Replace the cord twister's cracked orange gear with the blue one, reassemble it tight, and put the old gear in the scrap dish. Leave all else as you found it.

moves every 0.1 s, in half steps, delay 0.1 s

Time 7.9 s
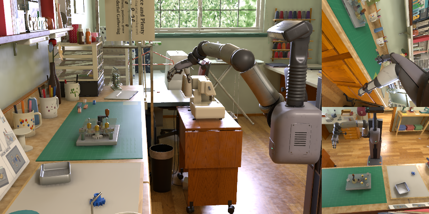C513 R518573697486591539401488494080t513489603i520589604m505589605r492534556e580540618

R372450501561496531500e501500503
R375438488561500534500e502500501
R381428476560504536500e500500500
R394420465556510538500e502500501
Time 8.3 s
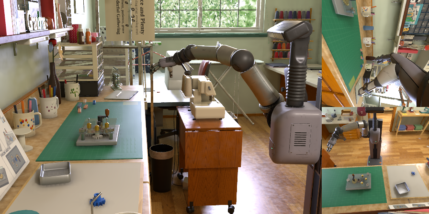C513 R497564698472569566404475486080t513489603i520589604m505589605r492534556e580541619

R409416456551518539500e502498504
R429420452537526542500e503496509
R449436458518532546500e501496520
R470466473490540547500e500496536
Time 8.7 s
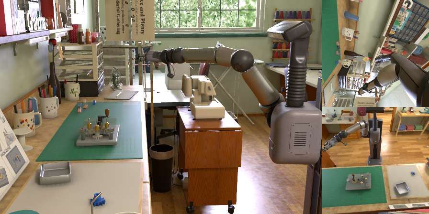C513 R481551692467542585411457486080t513489603i520589604m505589605r492534556e580541619

R491500492463546548500e498498554
R509534504441552545500e497500565
R525558505427554537500e500502572
R537570498419554527500e502504572
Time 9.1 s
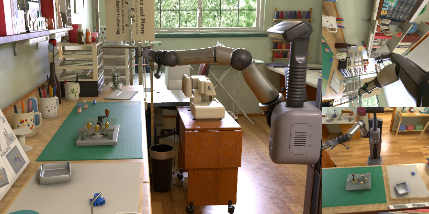C513 R480552691478552582425437520080t513489603i520589604m505589605r492534556e580540626

R547576488415550515500e504506573
R549582480413544504500e506510577
R547590476413530492500e507514582
R536592479418514486500e507518582
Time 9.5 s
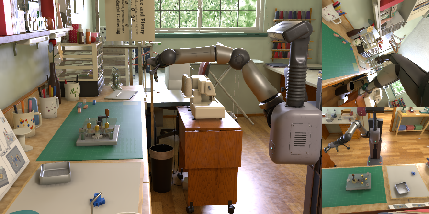C513 R487566688491585553443452567080t513489603i520589604m505589605r492534556e580541638

R525584481428500485500e508522578
R516570484440492489500
R509554487452488492500
R507540490463488497500
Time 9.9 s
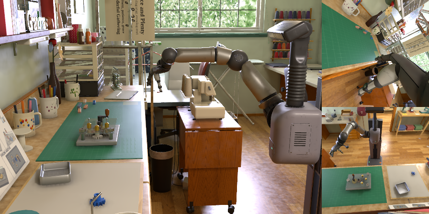C513 R492580684499599515441487580080t513489603i520589604m505589605r492534556e582544651

R504526493475490498500
R503514495486494500500
hold
R501500496497500501500
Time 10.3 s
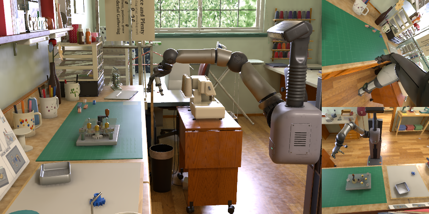C513 R492585683500600501437499578080t513489603i520589604m505589605r492534556e583546657

hold
R501498498
hold
hold
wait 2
